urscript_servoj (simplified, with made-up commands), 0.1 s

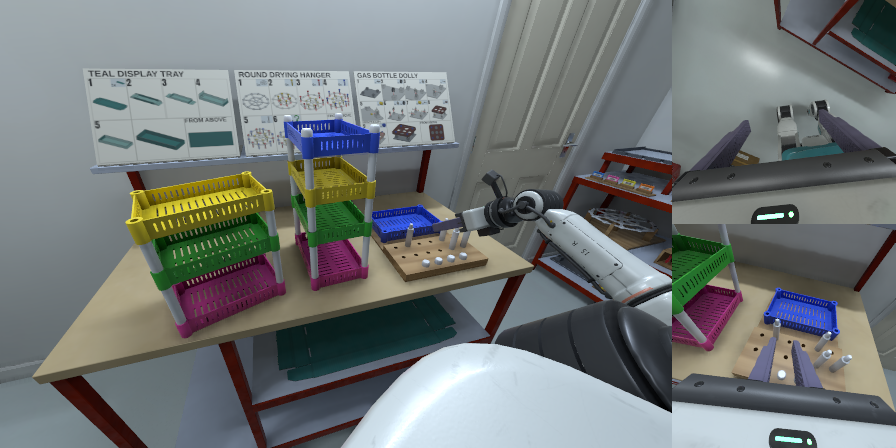R joints 122 136 -101 100 -101 54 -11, 282 -753 162, 71 -36 -61, -46 -89 -1, 30. L joints 101 36 -71 130 -66 103 -82, 281 117 232, 0 0 -100, 0 -100 0, 128. Torso joints 355. Base. Head -51 30. Camera 127 -70 529, 55 -67 -50, -77 -63 0
right: servoj([2.1254, 2.3654, -1.7594, 1.7440, -1.7687, 0.9352, -0.1847])
right: rq_move(196)
left: servoj([1.7642, 0.6273, -1.2417, 2.2718, -1.1569, 1.7946, -1.4228])
left: rq_move(0)
set_torso([0.355])
set_base([0.000, 0.000, 0.0000])
set_head([-0.8840, 0.5229])

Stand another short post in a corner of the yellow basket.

right: servoj([2.1780, 2.3695, -1.8010, 1.5803, -1.7089, 0.8846, -0.3586])
left: servoj([1.7629, 0.6269, -1.2436, 2.2727, -1.1588, 1.7940, -1.4224])
set_base([0.000, 0.000, 0.0004])
